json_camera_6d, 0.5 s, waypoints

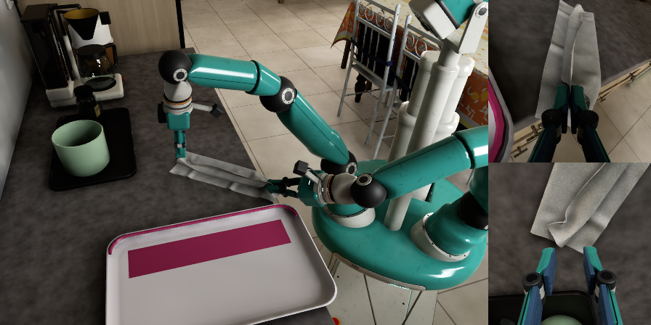R -162 -40 993, -6 71 70, 9 71 -70, 30. L 71 58 940, -79 0 61, 33 -84 43, 2. Camera 659, -1 -78 -63
{"right": {"position": [-0.162, -0.040, 0.993], "rotation": [0.994, -0.021, 0.111, 0.093, 0.707, -0.701], "gripper": 0.030}, "left": {"position": [0.071, 0.058, 0.940], "rotation": [-0.514, -0.544, -0.663, 0.332, -0.839, 0.431], "gripper": 0.002}}

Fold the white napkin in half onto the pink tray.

{"right": {"position": [-0.155, -0.039, 0.995], "rotation": [0.763, -0.399, 0.508, 0.645, 0.514, -0.566], "gripper": 0.030}, "left": {"position": [0.071, 0.058, 0.940], "rotation": [-0.515, -0.543, -0.663, 0.331, -0.840, 0.431], "gripper": 0.000}}
